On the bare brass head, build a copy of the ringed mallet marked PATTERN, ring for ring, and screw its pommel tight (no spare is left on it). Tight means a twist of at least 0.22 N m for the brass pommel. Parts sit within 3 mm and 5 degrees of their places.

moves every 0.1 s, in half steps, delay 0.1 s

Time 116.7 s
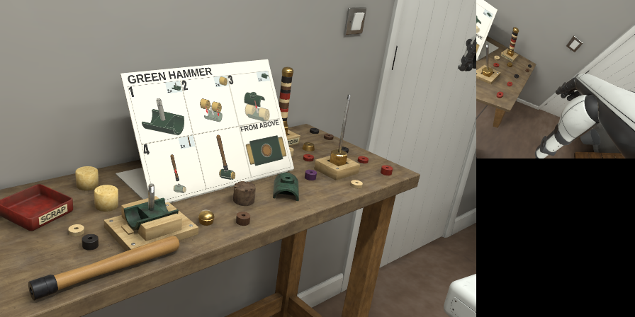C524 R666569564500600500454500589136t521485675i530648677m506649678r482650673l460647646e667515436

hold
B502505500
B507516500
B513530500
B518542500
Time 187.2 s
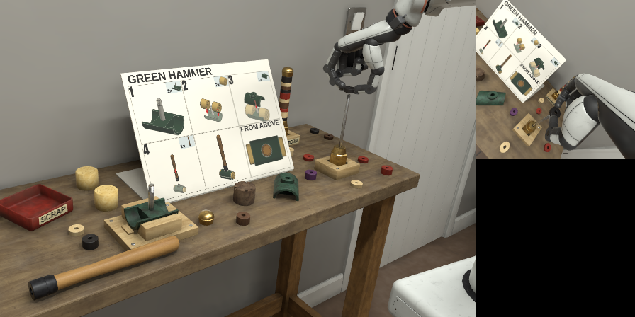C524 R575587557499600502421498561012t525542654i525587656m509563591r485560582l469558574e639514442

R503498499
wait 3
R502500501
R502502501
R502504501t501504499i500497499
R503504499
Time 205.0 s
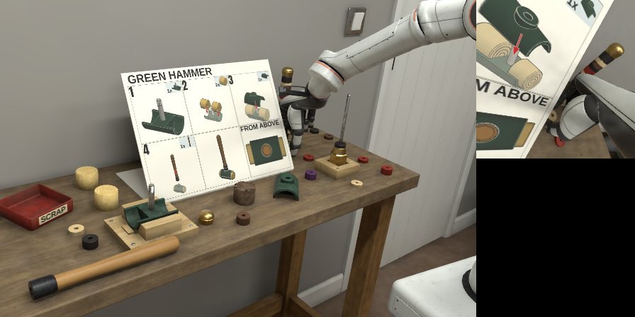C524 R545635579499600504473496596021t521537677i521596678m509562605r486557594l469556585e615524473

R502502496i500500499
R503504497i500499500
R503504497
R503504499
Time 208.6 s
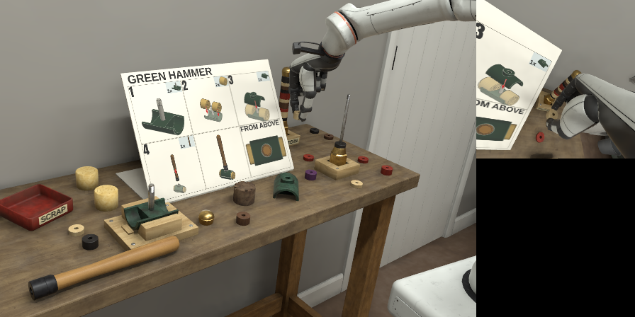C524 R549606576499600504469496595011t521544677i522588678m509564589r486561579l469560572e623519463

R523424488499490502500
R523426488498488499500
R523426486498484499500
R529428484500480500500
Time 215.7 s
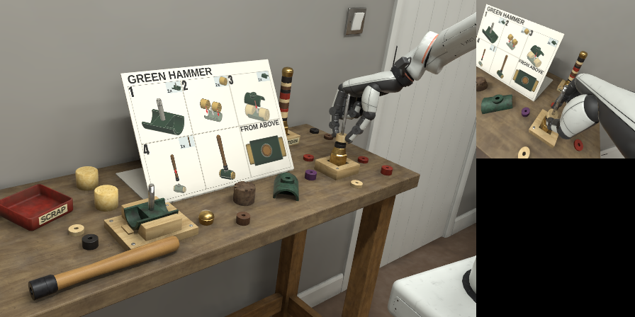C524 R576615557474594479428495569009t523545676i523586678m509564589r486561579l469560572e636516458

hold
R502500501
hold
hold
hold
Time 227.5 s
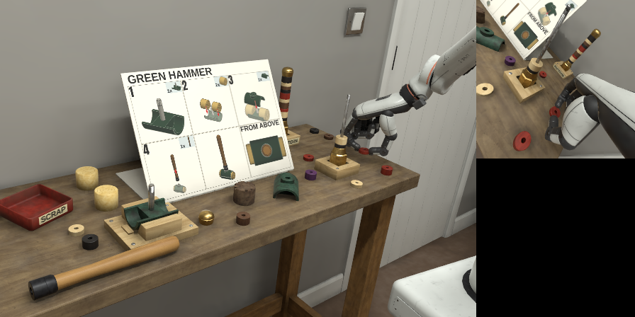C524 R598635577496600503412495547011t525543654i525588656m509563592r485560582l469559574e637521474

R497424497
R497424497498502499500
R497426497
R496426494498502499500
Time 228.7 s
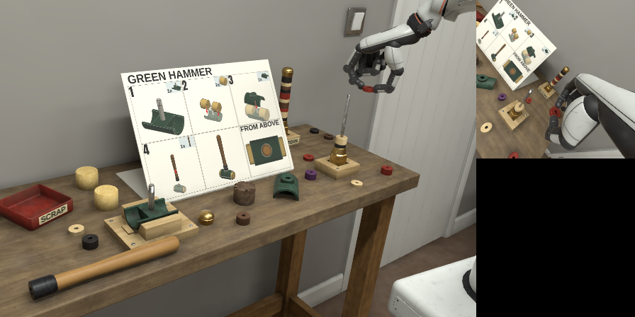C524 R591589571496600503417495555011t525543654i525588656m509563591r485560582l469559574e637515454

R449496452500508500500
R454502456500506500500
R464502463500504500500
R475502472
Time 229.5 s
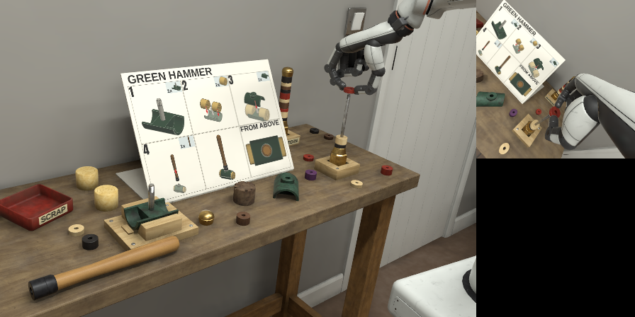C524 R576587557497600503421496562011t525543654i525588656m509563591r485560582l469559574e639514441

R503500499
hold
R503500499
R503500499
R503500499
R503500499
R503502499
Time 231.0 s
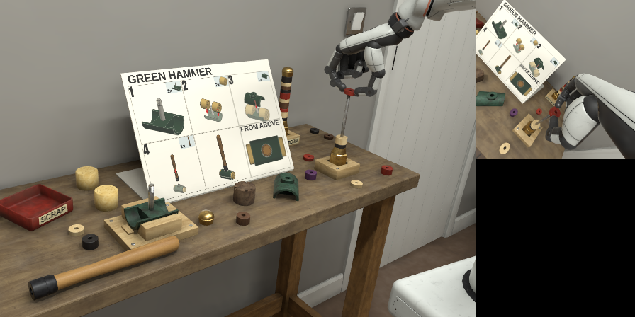C524 R576589557496600503421496562011t524542655i525587656m509563591r485560582l469559574e639514441

R500504500
R500504500
R503506499
R503506499
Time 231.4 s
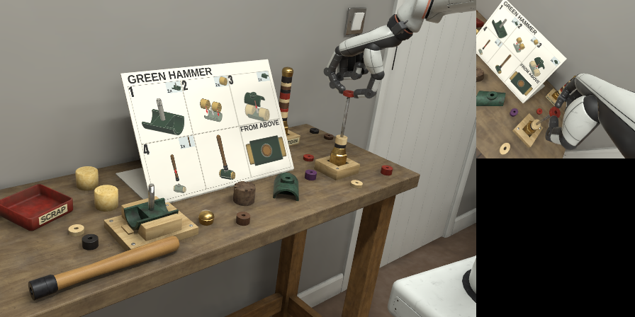C524 R576590557496600503421496562011t524542655i525587656m509563591r485560582l469559574e639514442

R503506499
R501506498
R501506498
R502508501
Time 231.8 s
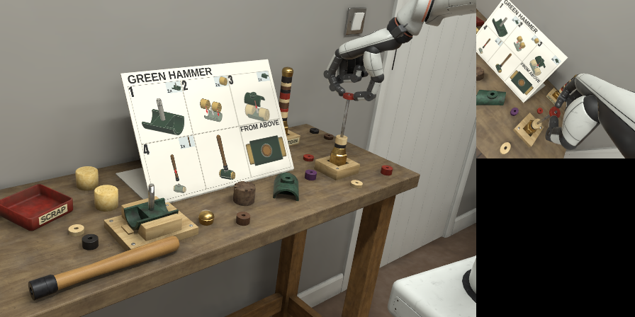C524 R576591557496600503421496562011t524542655i525587656m509563591r485560582l469559574e639514442

R502508501t501504498
hold
hold
hold
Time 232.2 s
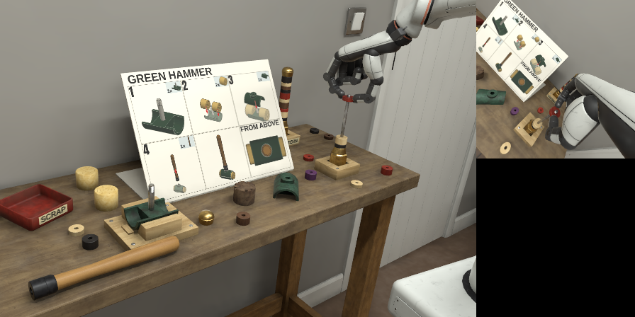C524 R576593557496600503421496562011t525543654i525587656m509563591r485560582l469559574e639514442

R501508498497500503500
R503520499492500508500
R504526502487500510500
R502524501486500512500
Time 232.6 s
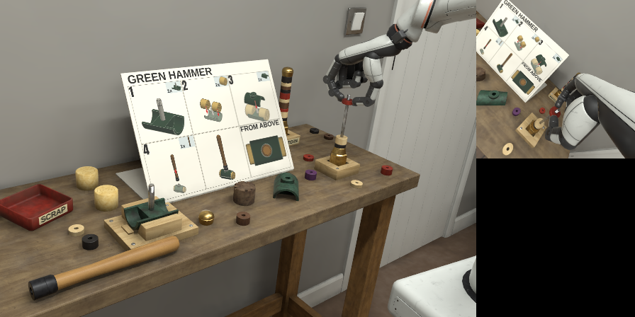C524 R576596557493600499421495562011t525543654i525588656m509563591r485560582l469559574e639514443

R502522501486500512500
R503524499486500512500
R502524501486500512500
R502524501486500512500
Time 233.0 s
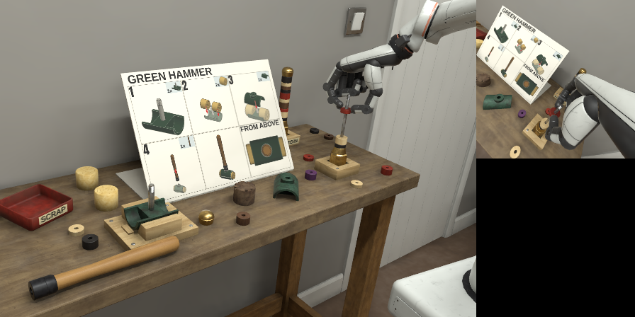C524 R575601556485598488422495562010t525543654i525587656m509563591r485560582l469559574e637515449

R503524499486500512500
R503526499487500510500
R502524501490500509500
R500522500491500505500
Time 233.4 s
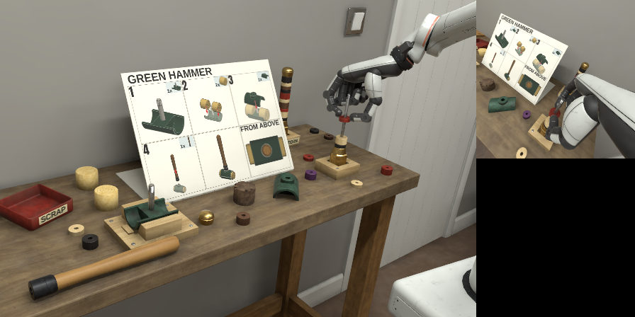C524 R575606556477595479422495562010t525543654i525587656m509563591r485560582l469559574e636516456

R503522499
R501522498
R501522498
R501522498
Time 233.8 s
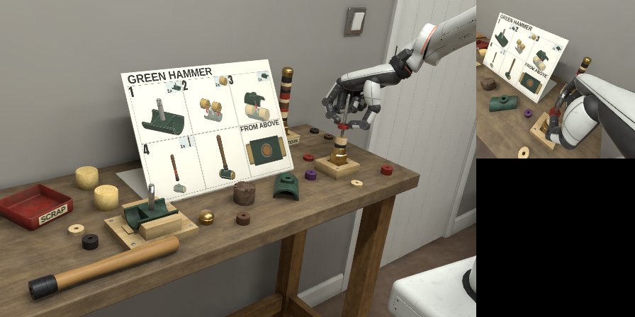C524 R575611556476594476422496562010t525543654i525587656m509563591r485560582l469559574e636516460

R501522498
R501522498
R501516498
R501508498
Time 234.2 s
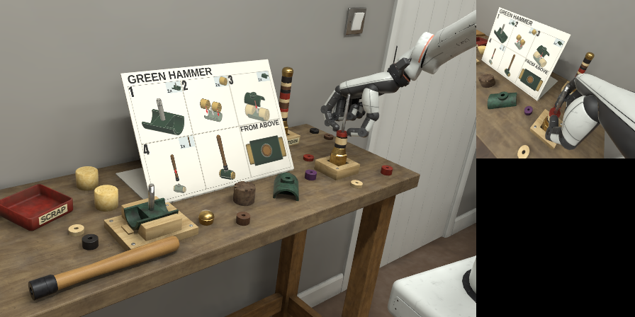C524 R575616556476594476422496562010t525543654i525587656m509563591r485560582l469559574e636517462

R501504498
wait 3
Ri500498500
Rt500501500i500499500
Rt500499500i500501500
Rt500498500
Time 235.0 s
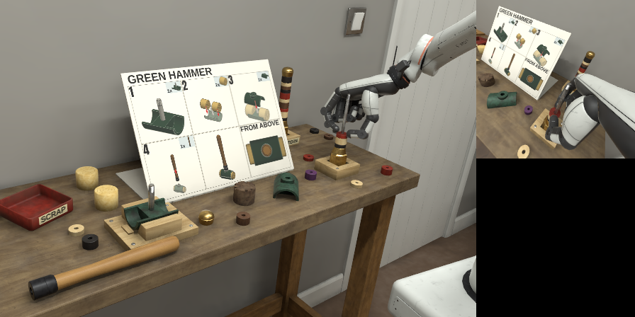C524 R575617556476594476422496563010t525543654i525587656m509563591r485560582l469559574e636517462

Rt500498500i500503500
Rt500497500i500503500
Rt499495500i499507500m500500502r500499502l500499502
Rt499493501i498509501m500499507r500500504l500500504
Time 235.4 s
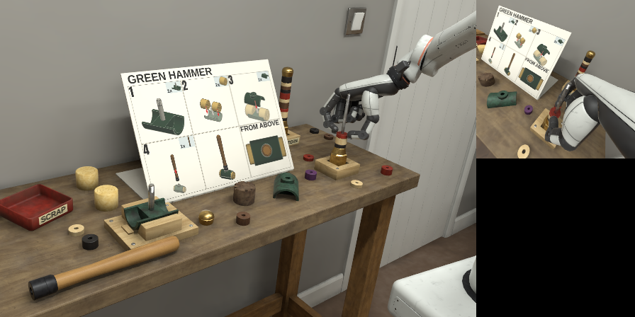C524 R575617556476594476422496562015t525540654i525590655m509563592r485560582l469559574e636517462

Rm500500509r500499505l501498507
Rm500500508r500500505
Ri500501500m500500506r500501504l500500502
Rm500499504r500500503l500500502
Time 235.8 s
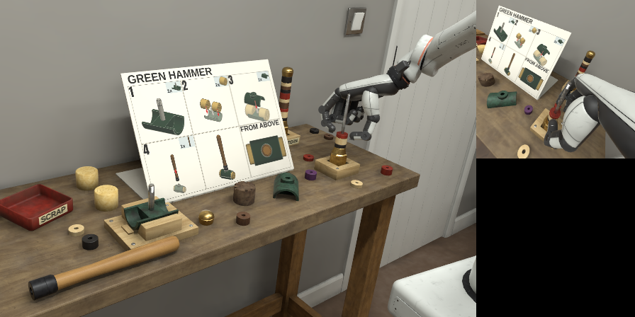C524 R575617556476594476422496562025t523534655i524598656m509562602r486559588l470556581e636517462

Rr500500503
hold
R501496498m500500501r500499502l501499502
R502484501503500499500
R504468502505500498500i500501500r500499501
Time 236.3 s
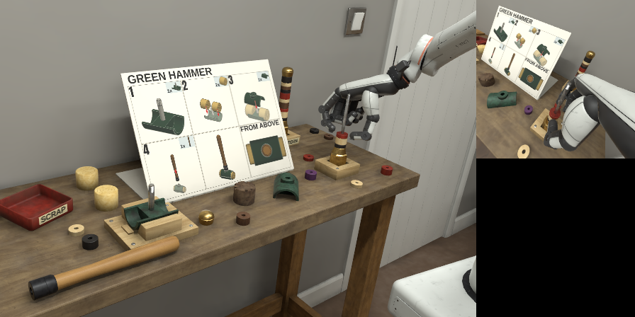C524 R575617556476594476422496562025t524534655i524599656m509561605r486558592l470556584e636517462

R504448502506500496500r500499501
R504434502507500494500
R503422499509500493500
R502416496510498491500
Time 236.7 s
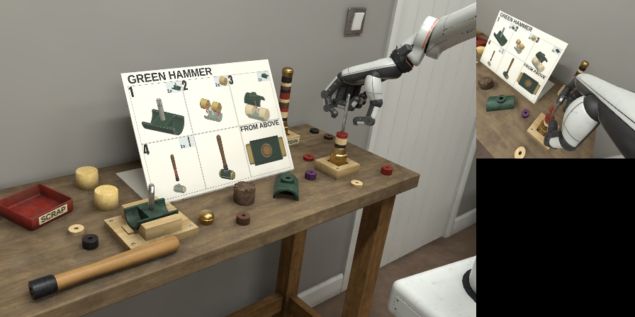C524 R576605557479596481422495562025t524534655i524600656m509561605r486557594l470556585e636516457

R501414494510496491500
R498416490508494492500
R491428476507488494500
R480444461503484497500
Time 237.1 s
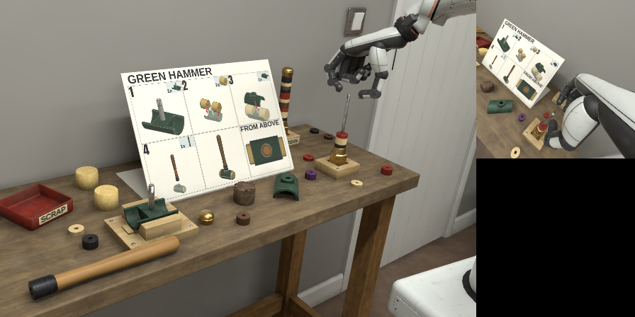C524 R576587556485598488420495560025t524534655i524600656m509561605r486557594l470556585e637515449

R465464446501484498500
R455482437500486500500
R449494432499486502500
R448494434497488501500t500499500i500501500
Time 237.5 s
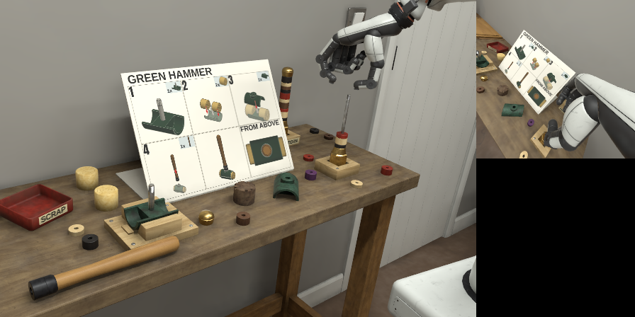C524 R568581544488599488414495550025t524534655i524600656m509561605r486557594l470556585e639514442

R448496434497488501500
R447498436497488501500t500498500i500502500
R447502436498488499500t499497504i499504505
R446504438500488500500t499498501i499501501
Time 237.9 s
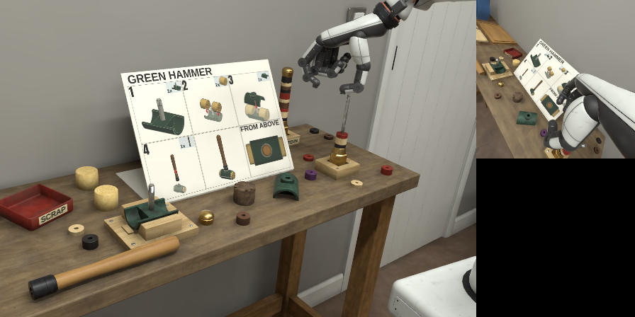C524 R556581530490599486409496542028t524532655i524601657m509561605r486557594l470556585e641514437

R446510438499488502500t496495509i498505509
R446516438497488501500t497498504i499502504
R445522440497488501500t497495511i499507513
R445526440499488502500t501497507i500501502
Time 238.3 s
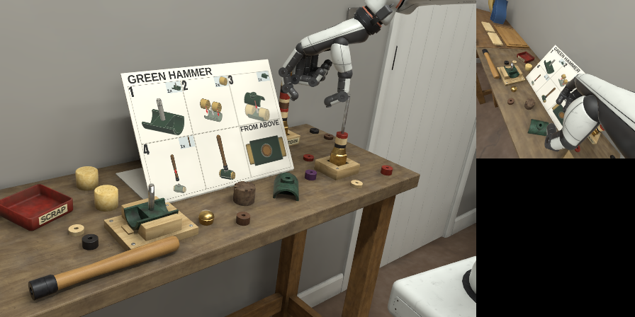C524 R544583516492599485406497534035t520528663i521606665m509561605r486557594l470556585e643515436

R448532443499490502500t501496508i500505509
R448536443499490502500t502498503i500500501
R450538448499490502500t501497504i500505506
R450542448499492502500t503497503i500501502
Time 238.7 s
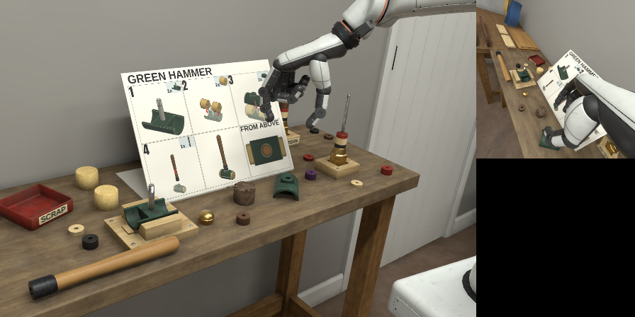C524 R532591503494599485403498526041t522523672i521610674m509561605r486557594l470556585e643515437

R450546448499492502500t499493504i500506504
R451548451499492502500t500497502i500500501
R452550453499492502500t499495501i500505501
R454550456499492502500t500499500i501501500
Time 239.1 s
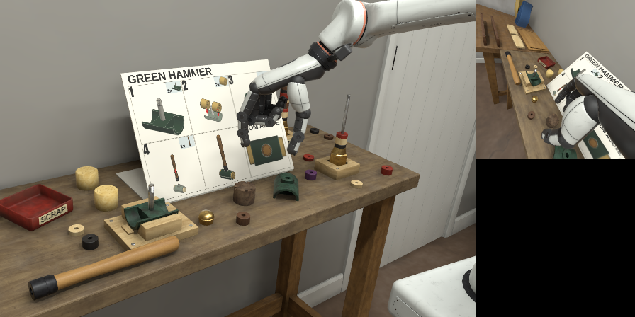C524 R521601492496599484402499519050t522517677i521615678m509561605r486557594l470556585e639514441

R461546464499494502500t499493500i500507500
R471538472t500499500i500501500
R480528481498498504500t500495500i500505500
R488518488t500493500i500507500
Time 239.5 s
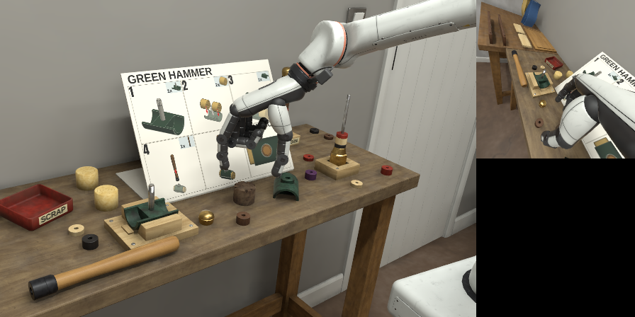C524 R513610485497599484401499515057t521513677i521620678m509561605r486557594l470556585e633515445

hold
R501500498
hold
R502498501500500500500
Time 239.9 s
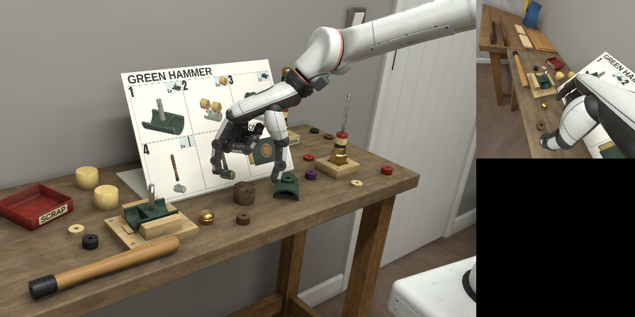C524 R512612484496599483401498515067t521506677i521627678m509561605r486557594l470556585e632515445

R504498502
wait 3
Rt500499500i500501500
Rt500494501i500506501
Rt500487500i500512500
Rt500483499i500513499
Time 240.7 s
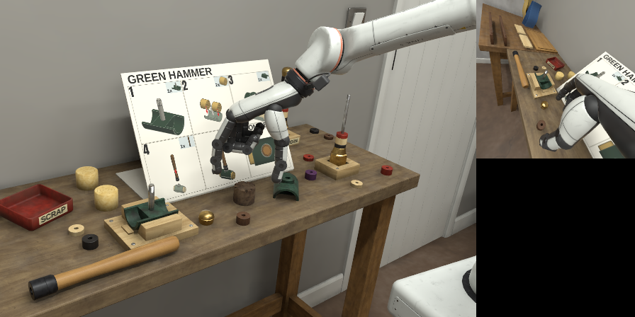C524 R512612484496599483401498515071t521504677i521630678m509561605r486557594l470556585e632515445

Rt500486498i500513498
hold
hold
hold
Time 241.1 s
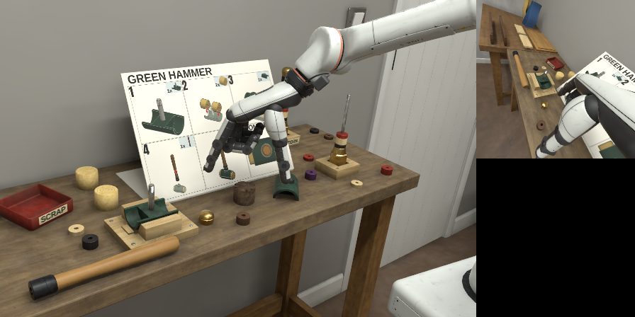C524 R512612484496599483401498515098t521485675i521648676m509561605r486557594l470556585e632515445

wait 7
R503504499t500509501i500489502
R503508499t500515501i500483502
R503514499t500514501i500485501
R503518499t500511500i500490500
R503522497t500512500i500490500
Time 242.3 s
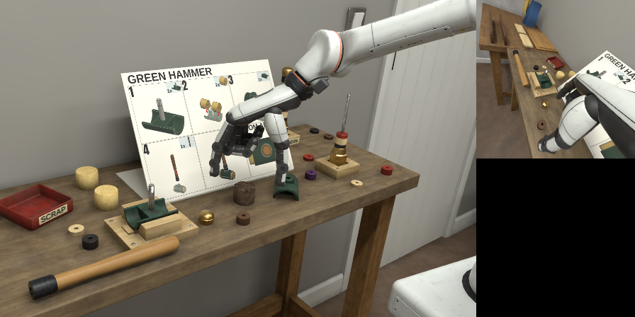C524 R512614484496599483401498514076t521499677i521631678m509561605r486557594l470556585e631515446

R503524497t500512500i500490500
R503526499t500511500i500490500
R502526501t500510500i500489500
R503526499t500509500i500489500
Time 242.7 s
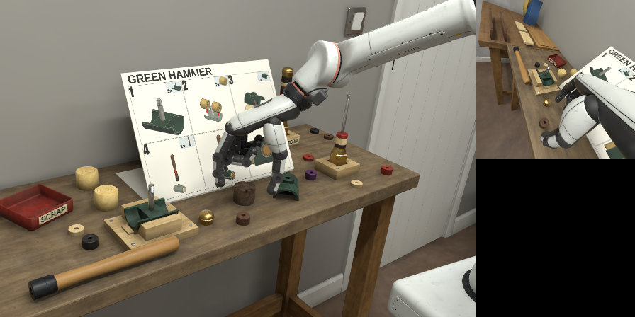C524 R512619483496599483401498514055t521513677i521618678m509561605r486557594l470556585e629515447

R504524500t500510500i500488500
R503524499t500509500i500487500
R502524501t500510500i500494500
R502522501t500499500i500498500
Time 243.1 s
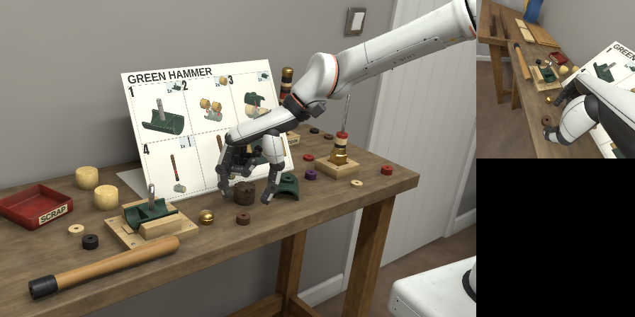C524 R512625483496599483401498514035t521526677i521603678m509561605r486557594l470556585e627515448

R502518501t500503499i500493499m500500498r500500499l500500499
R502512501t500502500i500497500m499500500r500500501l500500501
R503506499t500505500i500499500l500500501
Rt500504500r500500501
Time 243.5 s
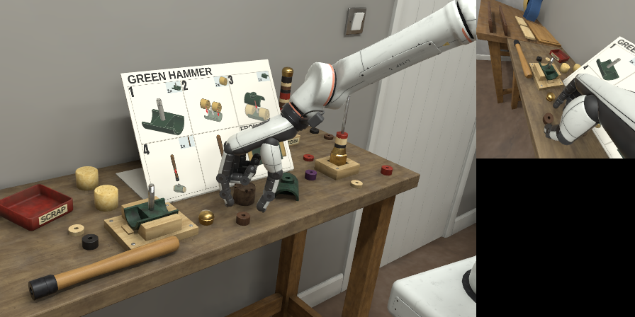C524 R512630483496599483401498514027t521530676i521597678m509561604r486557593l470555584e625516449

Ri500497499m500501500r500500499l500500499
Rt500502500i499500500m500501500
Ri500501500
R502500501500498500500m500500501
R502504501r500500501
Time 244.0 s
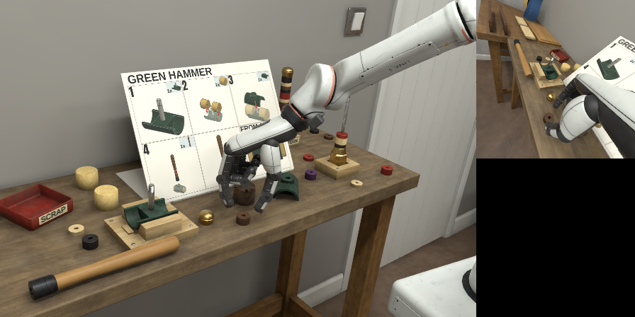C524 R512630483496599483401498514024t522535677i521598678m509562605r486557593l470555584e625516449

R500508500
R501510498
R501510498
R501508498
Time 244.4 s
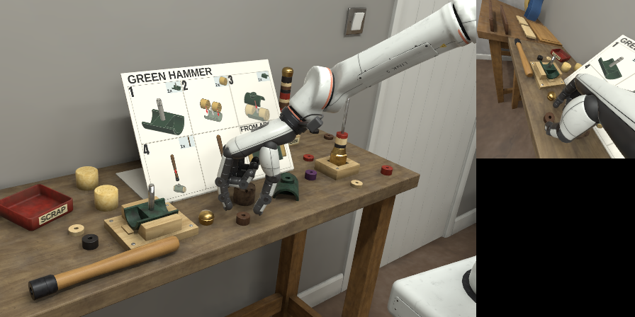C524 R512632483496599483401499514024t522535677i522599678m509562606r486557594l470555584e624516450

R500508500
R502508501
R503510499
R503510499
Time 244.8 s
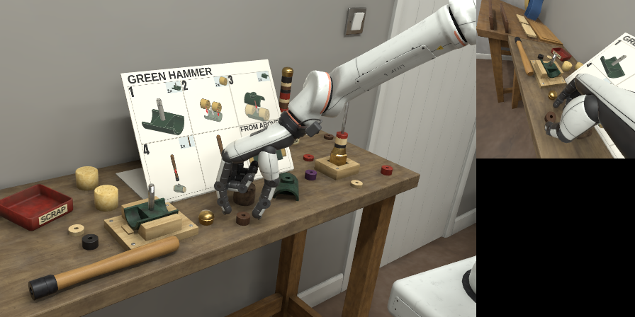C524 R511634483496599483401498514024t522535677i522599678m509562606r486557594l470555584e623516451

R503508499
R504506502
R504504502
R503504499
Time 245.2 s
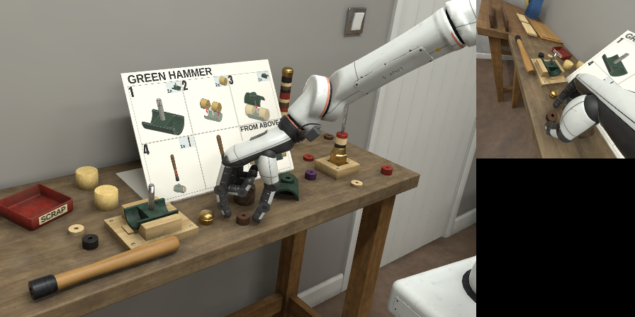C524 R511636483496599483401498514024t522535677i522599678m509562606r486557594l470555584e622517451

hold
R503502499
hold
R502498501
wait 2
